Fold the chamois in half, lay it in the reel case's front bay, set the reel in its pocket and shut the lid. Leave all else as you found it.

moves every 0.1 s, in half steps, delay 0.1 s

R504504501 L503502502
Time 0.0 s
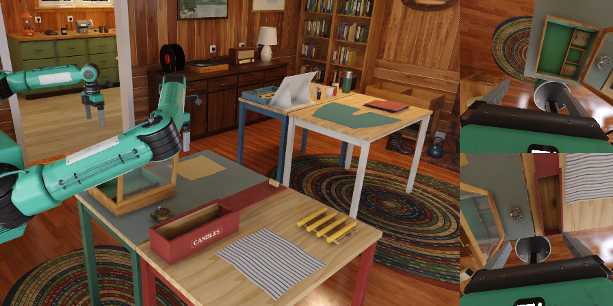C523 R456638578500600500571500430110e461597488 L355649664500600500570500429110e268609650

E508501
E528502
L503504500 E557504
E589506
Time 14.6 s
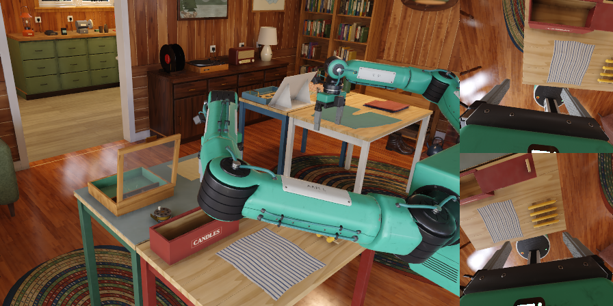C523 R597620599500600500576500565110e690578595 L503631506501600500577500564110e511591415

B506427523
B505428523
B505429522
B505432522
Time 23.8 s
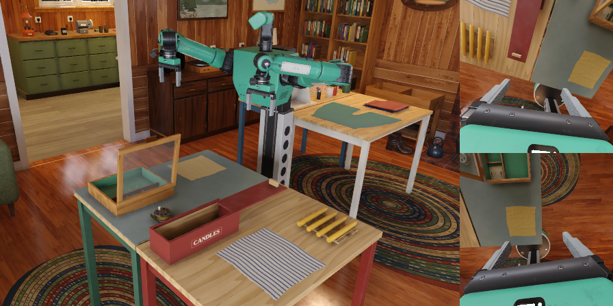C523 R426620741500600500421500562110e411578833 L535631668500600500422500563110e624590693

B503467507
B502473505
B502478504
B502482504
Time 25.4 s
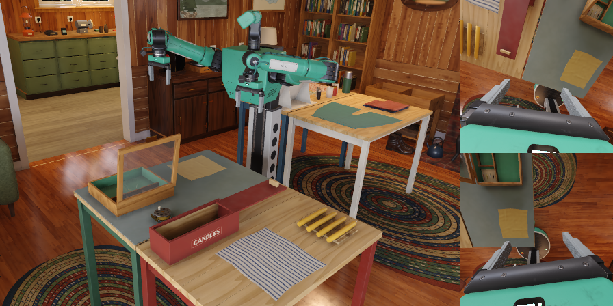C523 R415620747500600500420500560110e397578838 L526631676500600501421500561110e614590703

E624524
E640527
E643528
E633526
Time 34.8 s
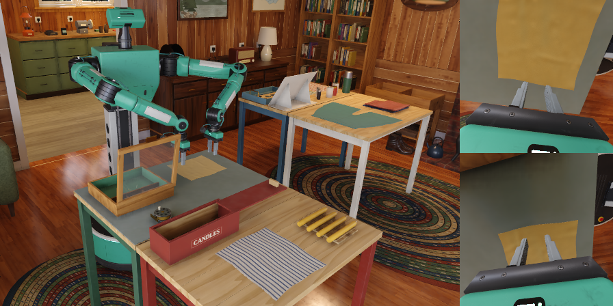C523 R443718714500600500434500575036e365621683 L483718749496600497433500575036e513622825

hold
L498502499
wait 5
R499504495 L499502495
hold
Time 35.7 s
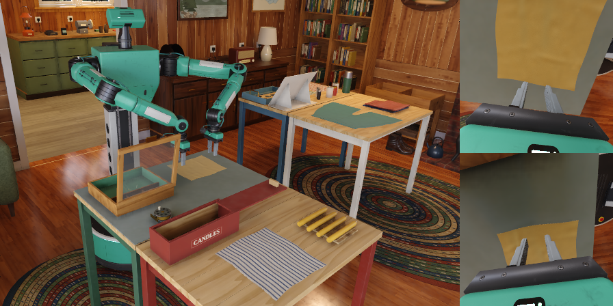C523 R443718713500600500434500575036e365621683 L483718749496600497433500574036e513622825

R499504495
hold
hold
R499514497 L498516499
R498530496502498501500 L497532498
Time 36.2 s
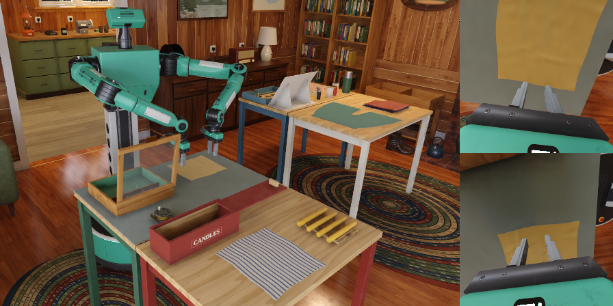C523 R443719713500600500434500575036e365621683 L483718748496600496433500574036e513622825

R498544496502496501500 L496544500500498500500
R498550496500496500500 L498548499500496500500
R498544496 L497544501e498514499
R498534499 L497534498e499506497
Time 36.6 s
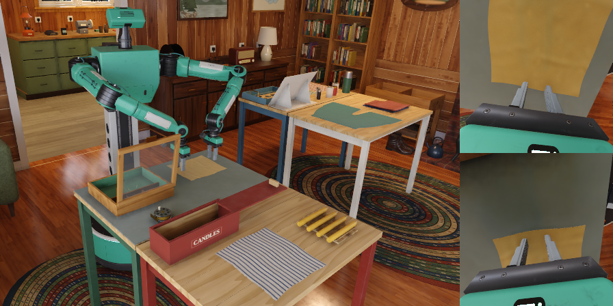C523 R443728713500600500432500573036e366628684 L482727749496600497432500573036e513626822

R498522496 L498524499
R497518498 L498518499
hold
hold
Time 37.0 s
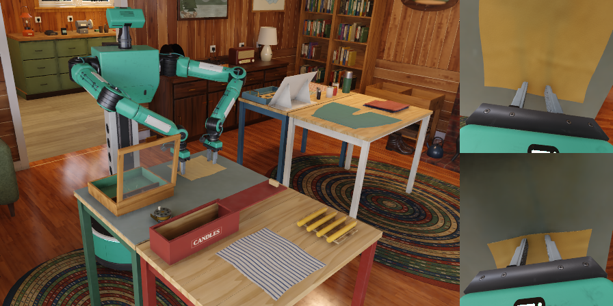C523 R443730713500600500432500573036e367629685 L482731749496600496432500573036e512627821

R498510499502500501494 L499510497499500502494
R497508498 L499508497
R498508496500500500494 L499508497500500500500
L502508497500500500494
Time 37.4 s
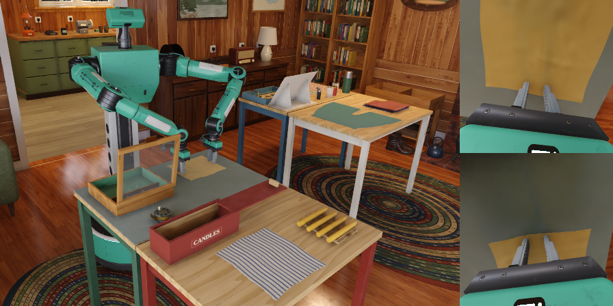C523 R443730713500600500432500573026e367629685 L482731749495600496432500573031e512627821

R498508499502500501494
L501508498500500500494
R499508497500500500494
L501508498500500500494
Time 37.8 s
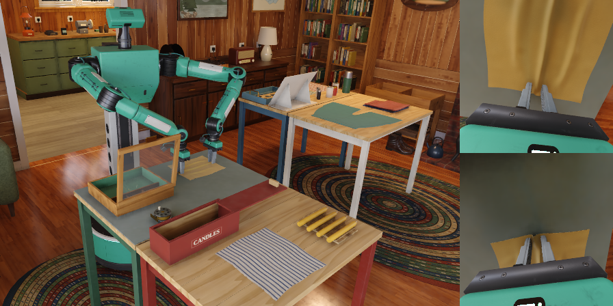C523 R443730713500600500432500573015e367629685 L482731749496600496432500573020e512627821

R497508498500500500495
L501508498500500500494
R498508496502500501497
L501508498500500500497
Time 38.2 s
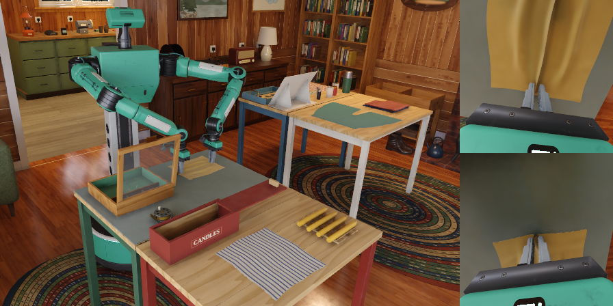C523 R443730713500600500432500573007e367629685 L482731749495600496432500573009e512627821

R498508496500500500497
L501508498501500498497
hold
hold
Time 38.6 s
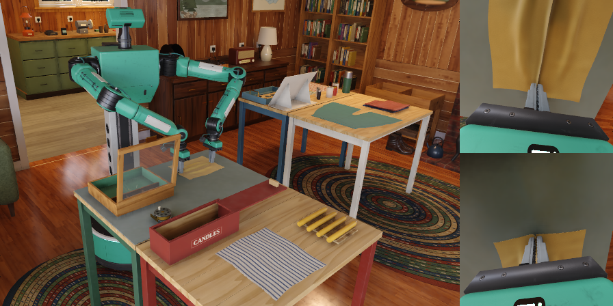C523 R443730713501600500432500573005e367629685 L482731749496600496432500573002e512627821

R497484498 L501484498
R499458497e509464501 L502458497
R499430497 L500430496500500500504
R497414498 L498414499
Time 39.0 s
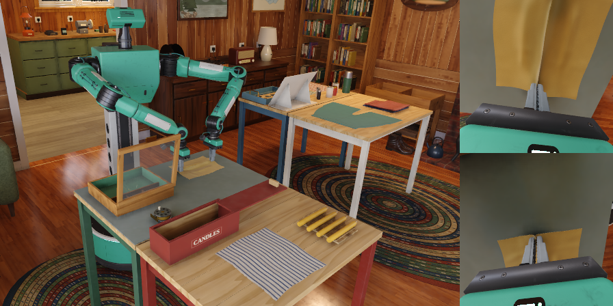C523 R443724712500600500432500573005e366622683 L482725749496600496432500573002e513624824

R492408493 L493408496
R486410489 L486408492e502466529
R470412480 L471410483e501466510
R454412472 L454412472e502468492
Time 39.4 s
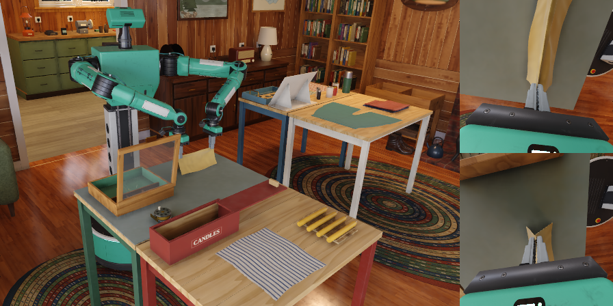C523 R441704712501600500432501573005e360609678 L480704748496600496432500573002e513616827

R435424464e479466488 L435424464e499474469
R422438456501500503500e433448472 L421436458e498478452
R409460450e422456470 L409460453e495486434
R402480446e417468472 L402480449e490492419
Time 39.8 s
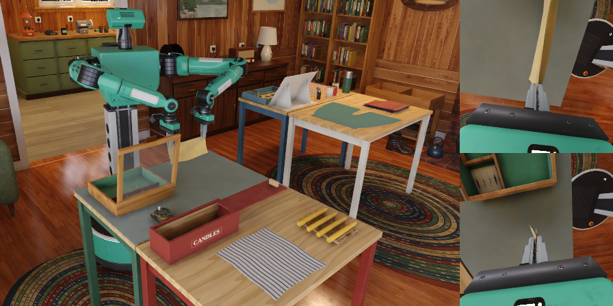C523 R427688704500600500432500573005e342598671 L466689741496600496432500573002e513611814

R399498447e415484475 L399496447e483500411
R401502448e413486478 L399500447499498502500e477502410
R401504448e410488484 L398504449e473504408
R402502446e409490488 L398502449
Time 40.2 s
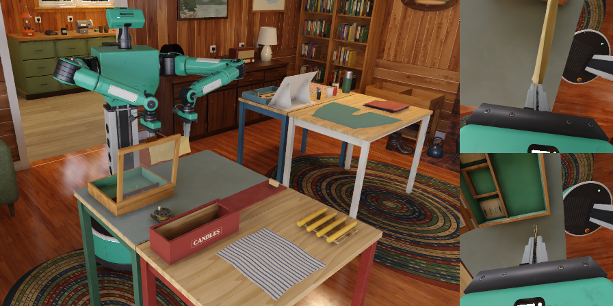C523 R405687694500600500432500573005e320595665 L444687730496600496432500573002e507611791

R399504447e405496492 L399502447
R397502446e403494498 L397502446
R399504447e405494504 L396502448
R402502446e406496509 L400502450
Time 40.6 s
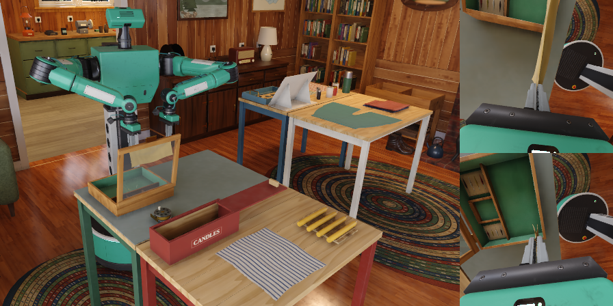C523 R384687683500600500432500573005e297595665 L422687719496600496432500573002e495612768

R401502448e405498516 L401504448
R399502447 L399502447
R401504448 L399502447
R403504447e401528530 L402502449
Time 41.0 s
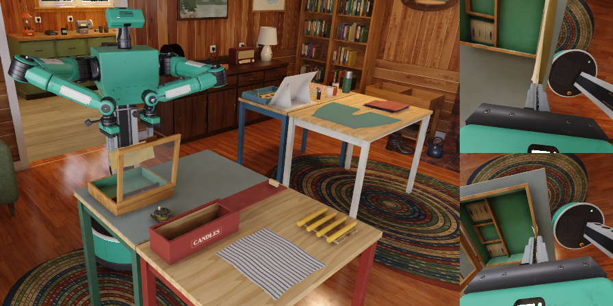C523 R362687672500600500432500573005e274596670 L401687708496600496432500573002e478614750

R419504456e421530527 L419502456
R440502467 L440502467
R471502483 L471504483
R491502492 L492504493
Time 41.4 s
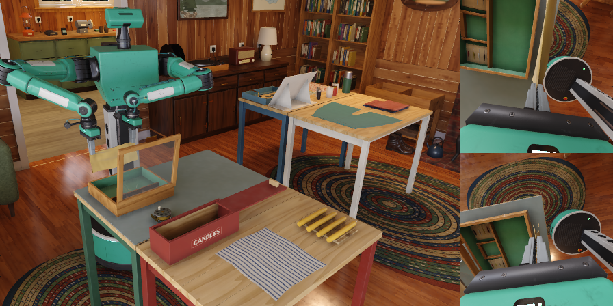C523 R347687664500600500432500573005e260601675 L385687701496600496432500573002e467616742

hold
hold
R498504496
hold
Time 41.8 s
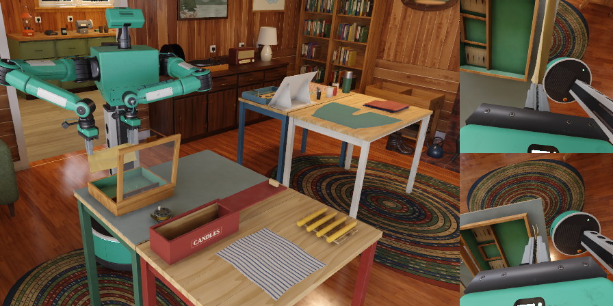C523 R346687664500600500432500573005e260601675 L385687700496600496432500573002e467616742

hold
hold
hold
hold
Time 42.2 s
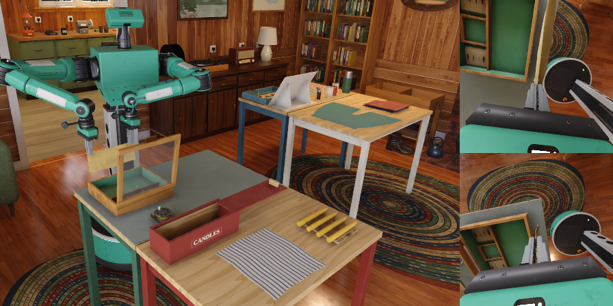C523 R346687664500600500432500573005e260601675 L385687700496600496432500573002e467616742

hold
hold
hold
hold
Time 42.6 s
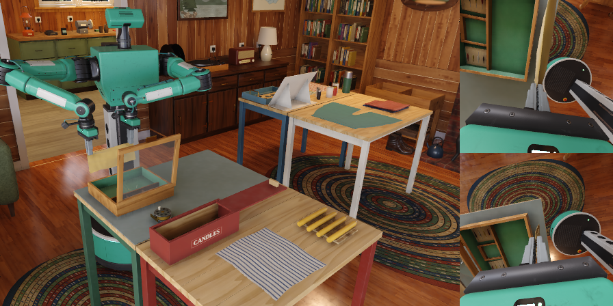C523 R346687664500600500432500573005e260601675 L385687700496600496432500573002e467616742

R500524496 L502524497
R503548495 L503548495502500501500
R508568491 L508568491e504534505
R516574481502500501500 L517574482503500502500e508532507
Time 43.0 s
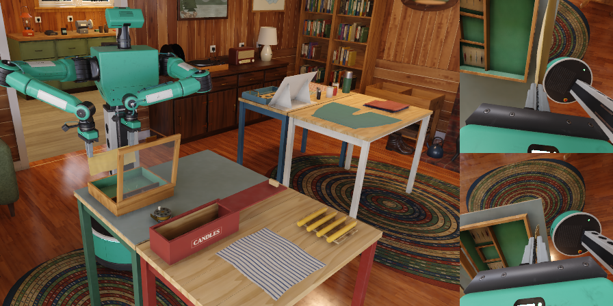C523 R347693663500600500432500573005e263604673 L386693700496600497432499573002e466620742

R530562465506500506500e567516470 L531562467506500506500
R546542450508500510500e585508467 L546542450509500508500
R554530444510500511500e596508468 L554530441511500509500
R553530443512500512500 L554530441512500512500
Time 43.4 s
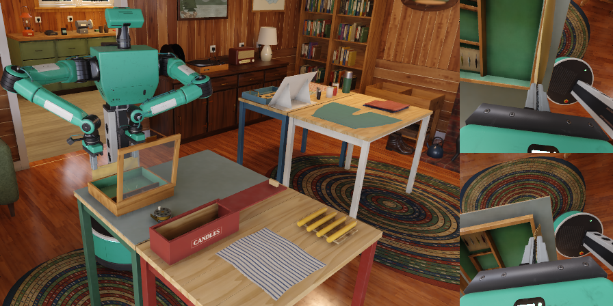C523 R355704656495600505432493573005e279608666 L393705693491600502432493573002e468627744

R547530444511500509500 L547532444512500512500
R541536450511500509500 L541536450512500512500
R534544458512500512500 L536542459513500510500
R532548466512500512500 L531546463513500510500
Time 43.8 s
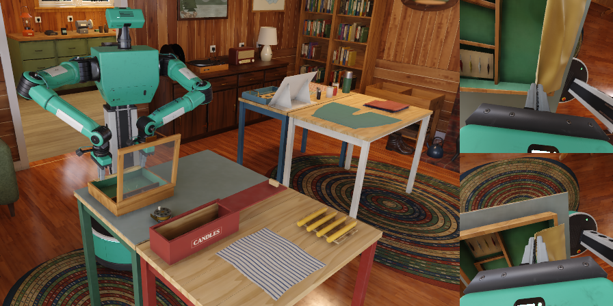C523 R365711645487598515433480572005e297615663 L403711682482598511433480572002e466635744

R527550470512500512500 L528550468512500512500
R524548472510500511500 L523550474510500511500
R519546476508500510497 L519548476509500508500
R514544480508500510500 L514542480509500508500
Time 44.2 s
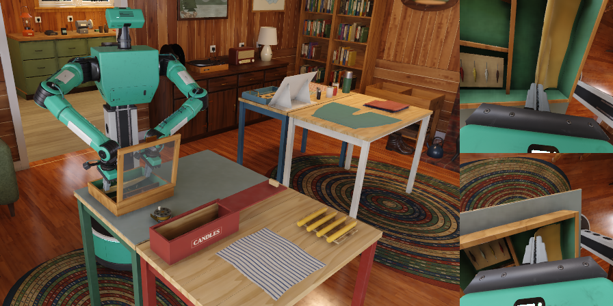C523 R371721639478595523435468569002e312625663 L409721676474595519436468570002e459644743

R509538485508500507500 L512536484506500506500
R509528489504500505504 L509528489505500503500
R504516493 L505516491
hold
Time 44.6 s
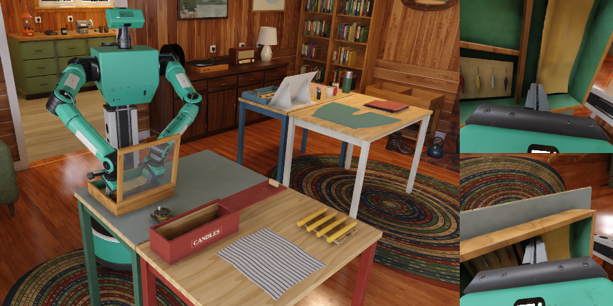C523 R373727636474593527437462568002e320631665 L412728673470592524437462568002e454648741

hold
L499504497
R500506496
hold
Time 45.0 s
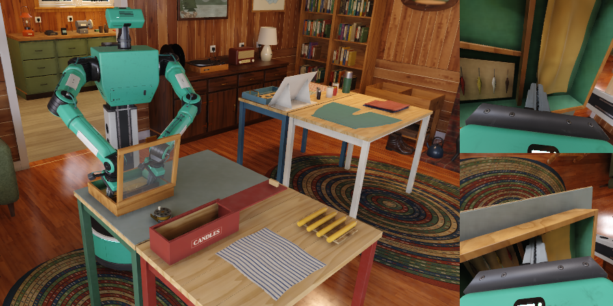C523 R373727636474593527437462568002e320631665 L412728673471593524437463568002e454648741

R499506497
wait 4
L499506497
hold
hold
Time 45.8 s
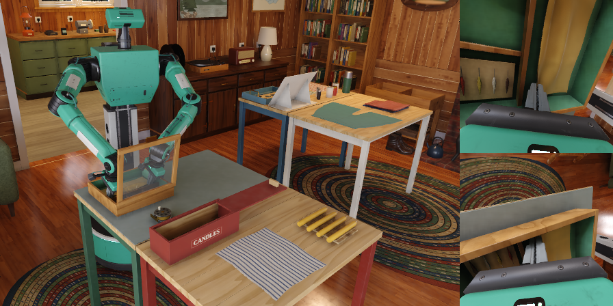C523 R373727636474593527437462568002e320631665 L412728673471593524437463568002e454648741

hold
R499506497501500498513 L500504496502500501513
hold
R499506497500500500500
L503508495
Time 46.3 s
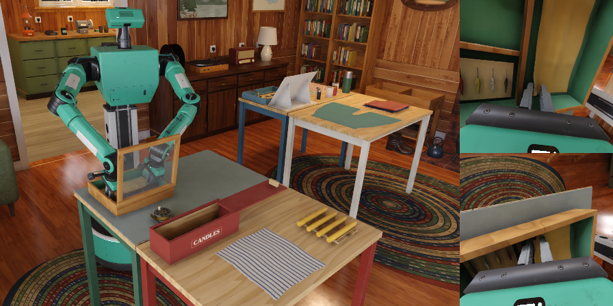C523 R373727637474593527437462568015e320631665 L411728673470592524437462568014e453648741

R504504493 L504504493
R509496489 L510496487
R511480486498500496500 L512480484497500498500e522474502
R507456488492500493500 L507456488491500492500
